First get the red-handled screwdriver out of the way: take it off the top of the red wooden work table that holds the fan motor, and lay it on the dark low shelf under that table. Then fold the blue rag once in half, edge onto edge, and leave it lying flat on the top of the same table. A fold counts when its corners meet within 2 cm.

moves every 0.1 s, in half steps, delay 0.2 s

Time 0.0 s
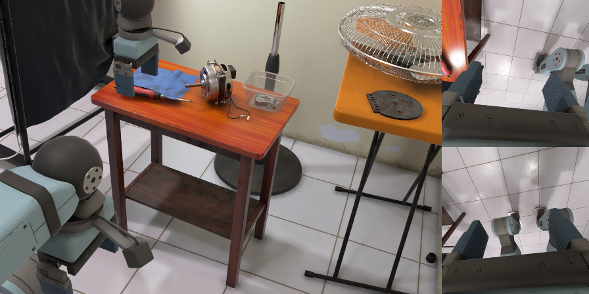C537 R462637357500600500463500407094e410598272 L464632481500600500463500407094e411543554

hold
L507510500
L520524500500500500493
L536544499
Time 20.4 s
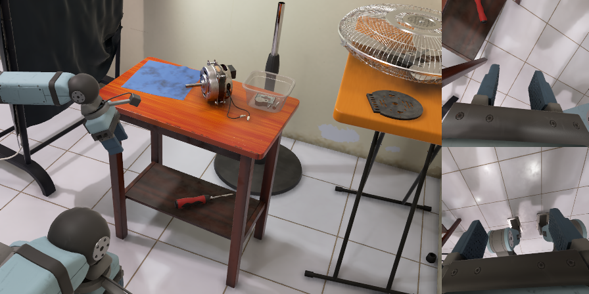C537 R462665357500600500463500407094e410627272 L445690509541591497493500400047e328659524

L508416553500514513500e545482546
L517434575502512514500e550466557
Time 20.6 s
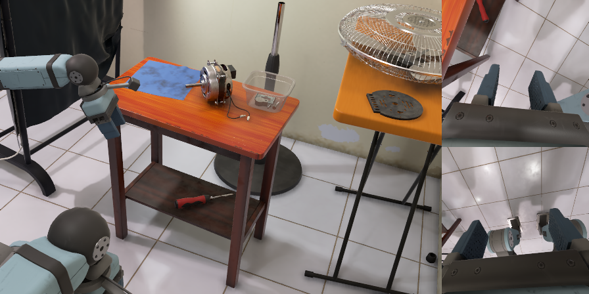C537 R462665357500600500463500407094e410627272 L444675513536593496487500401047e332657528

L528460590502510514500
L533482599502506514495
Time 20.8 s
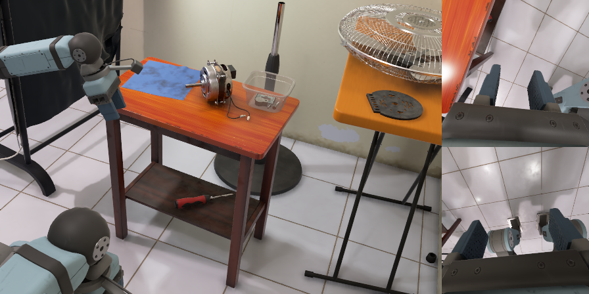C537 R462665357500600500463500407094e410627272 L446668521531595495482500402044e337654534

L537496602503506512500
L537500602503506512500
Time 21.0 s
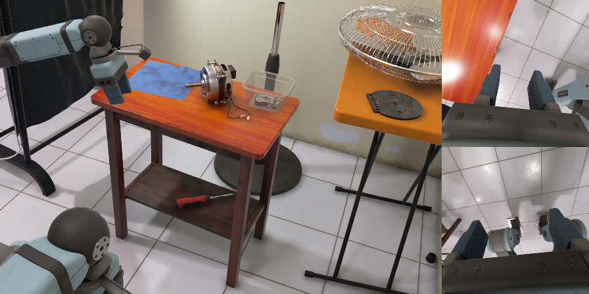C537 R462665357500600500463500407094e410627272 L449666529527596494479500402039e342650539

L538500603503504512500
L538502603504504511495
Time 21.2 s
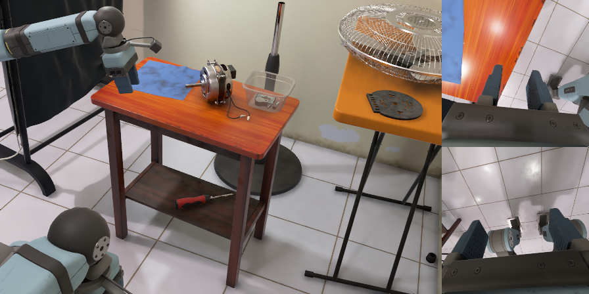C537 R462665357500600500463500407094e410627272 L454666543520598495477499403039e347647544

L538502603504504511500
L537502602504504511500
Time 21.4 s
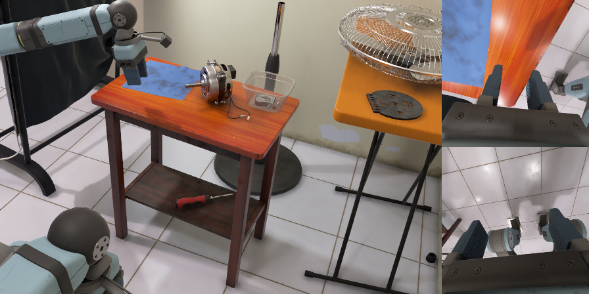C537 R462665357500600500463500407094e410627272 L457666551517598495476499403034e353643547

L537502602506504512500
L538502603506506512495e563454529
